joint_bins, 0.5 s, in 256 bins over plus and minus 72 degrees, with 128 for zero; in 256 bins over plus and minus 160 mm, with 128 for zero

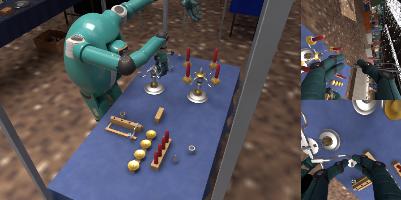R joints 91 31 -66 94 -91 98 -63, 418 3 990, 0 -3 -100, 81 -59 1, 10, tips 0 -14 145, 12 11 146, -12 15 146. L joints 78 87 -41 106 -84 46 -3, 558 234 1276, 75 -52 -42, 20 -43 88, 30, tips 0 24 145, 12 -23 147, -12 -23 146. Torso joints 488. Base. Camera 872 -1184 1883, -31 69 -66, 92 39 -2

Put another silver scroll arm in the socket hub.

135 116 128 112 129 129 116 0 128 128 128 128 128 128 128 128 128 128 128 128 128 128 128 128 62 128 128 128 128 128 128 128 128 128 128 128 128 128
